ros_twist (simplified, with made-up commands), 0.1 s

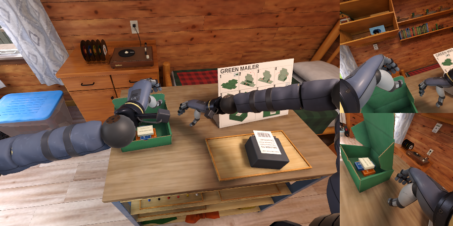R 586 -198 91, 9 35 -93, 83 49 26, 60, tips 15 9 124, 21 85 125, 3 85 125, -13 85 122, -28 87 109. L 531 -69 299, 53 -51 -68, -78 3 -63, 28, tips 15 -26 124, 21 -69 125, 4 -68 125, -12 -69 121, -28 -71 109. Base. Head -12 46. Camera 126 -19 631, 68 -15 -72, -22 -98 0

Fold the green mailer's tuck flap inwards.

right_twist: {linear: {x: 0.151, y: 0.079, z: -0.057}, angular: {x: 0.00, y: 0.00, z: 0.00}}
right_gripper: {position: 0.060}
right_thumb: {thumb_x: 0.000, thumb_y: 0.000, thumb_z: 0.000}
right_index: {index_x: 0.000, index_y: 0.000, index_z: 0.000}
right_middle: {middle_x: 0.000, middle_y: 0.000, middle_z: 0.000}
right_ring: {ring_x: 0.000, ring_y: 0.000, ring_z: 0.000}
right_little: {little_x: 0.000, little_y: 0.000, little_z: 0.000}
left_twist: {linear: {x: 0.057, y: 0.000, z: -0.012}, angular: {x: -0.04, y: 0.19, z: 0.00}}
left_gripper: {position: 0.028}
left_thumb: {thumb_x: 0.000, thumb_y: 0.000, thumb_z: 0.000}
left_index: {index_x: 0.000, index_y: 0.000, index_z: 0.000}
left_middle: {middle_x: 0.000, middle_y: 0.000, middle_z: 0.000}
left_ring: {ring_x: 0.000, ring_y: 0.000, ring_z: 0.000}
left_little: {little_x: 0.000, little_y: 0.000, little_z: 0.000}
cmd_vel: {linear: {x: 0.000, y: 0.000}, angular: {z: 0.00}}
head: {pan: 0.00, tilt: 0.00}
